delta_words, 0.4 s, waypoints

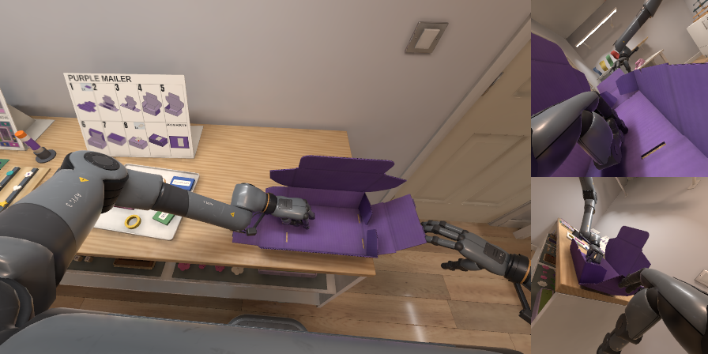R 456 612 204, -39 85 35, -64 -52 57, 96, tips 17 -13 122, 29 105 124, 6 107 125, -18 107 121. L 126 670 305, 48 88 -3, -88 48 5, 0, tips 23 -44 81, 24 -50 125, 6 -44 75, -13 -40 67. Base. Camera 1503, 0 81 59, 100 0 0

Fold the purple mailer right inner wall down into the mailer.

R left 17 up 23 away 8 tipnear 2 ccw 4 tipright 3 close 1t500500500i501501500m500501500r500500500 L left 2 down 6 near 1 tipleft 1t500500500i500500499m500500500r500500500 B500500500
